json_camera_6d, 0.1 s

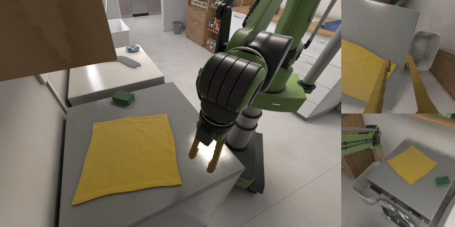R 87 129 427, -2 70 71, 74 49 -46, 43. Camera 496, -1 -72 -69
{"arm": {"position": [0.087, 0.129, 0.427], "rotation": [0.670, -0.519, 0.530, 0.742, 0.490, -0.457], "gripper": 0.043}}

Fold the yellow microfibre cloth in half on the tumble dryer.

{"arm": {"position": [0.053, 0.155, 0.439], "rotation": [0.702, -0.497, 0.510, 0.712, 0.521, -0.471], "gripper": 0.043}}
